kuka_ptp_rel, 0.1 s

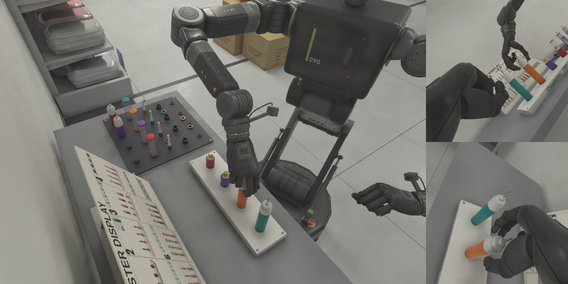R joints 97 30 -107 98 76 -40 25, 505 -20 134, 0 -1 -100, 63 77 -1, 42, tips 15 18 124, 24 75 125, 7 75 125, -10 40 66, -21 39 60. L joints 12 82 -50 110 28 39 19, 388 250 118, 55 -57 -61, -25 58 -77, 0, tips 35 -65 102, 21 -42 64, 6 -40 64, -10 -38 59, -22 -37 55. Torso joints 281. Base. Camera 916 159 741, -57 -40 -72, -59 80 2

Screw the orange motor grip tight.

R: PTP_REL {A1 -2.05, A2 -0.03, A3 3.34, A4 -2.88, A5 7.49, A6 -2.60, A7 -14.05}
L: PTP_REL {A1 0.01, A2 0.33, A3 0.14, A4 0.35, A5 0.28, A6 -0.07, A7 -0.08}
SET_torso({t1 -1.9})
